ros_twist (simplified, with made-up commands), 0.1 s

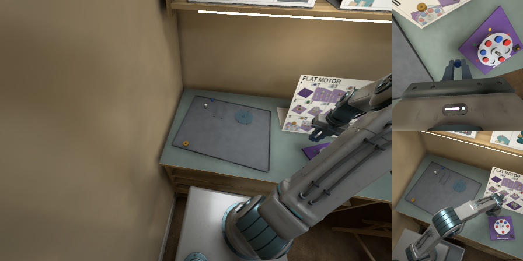R 467 -307 115, 0 0 -100, -32 -95 0, 17. Base. Camera -3 163 683, 59 11 -80, 18 -98 0

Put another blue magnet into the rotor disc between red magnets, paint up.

twist: {linear: {x: -0.092, y: -0.252, z: -0.003}, angular: {x: 0.01, y: 0.00, z: -0.18}}
gripper: {position: 0.012}
cmd_vel: {linear: {x: 0.000, y: 0.000}, angular: {z: 0.00}}
